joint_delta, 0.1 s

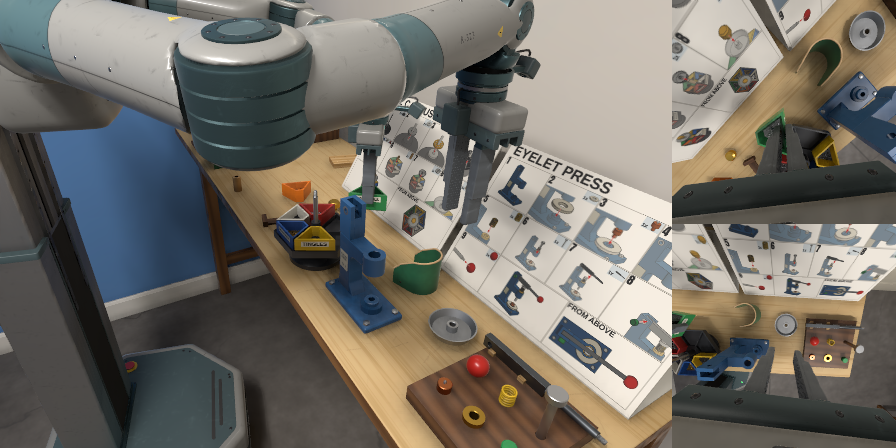R joints 82 54 -76 87 85 -97 22, 650 -421 257, 0 0 -100, 17 -99 0, 35. L joints 81 -4 -95 73 83 -83 55, 601 -139 141, 0 1 -100, -39 -92 0, 8. Torso joints 849. Base. Camera 331 -933 574, 21 83 -52, 97 -24 1

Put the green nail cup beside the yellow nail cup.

L499494508509495491626492 B500500500
